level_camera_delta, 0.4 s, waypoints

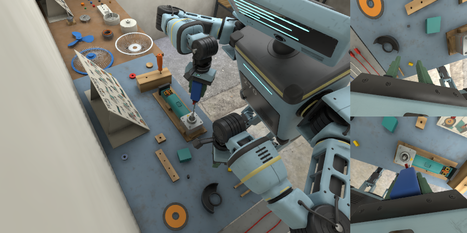R 110 637 600, -2 100 -5, -90 1 44, 43. L 166 693 320, 0 100 0, 9 0 100, 42. Base. Camera 861, 2 81 59, 100 -3 0

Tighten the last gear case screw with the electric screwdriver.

R501488501501500499458 L500500500
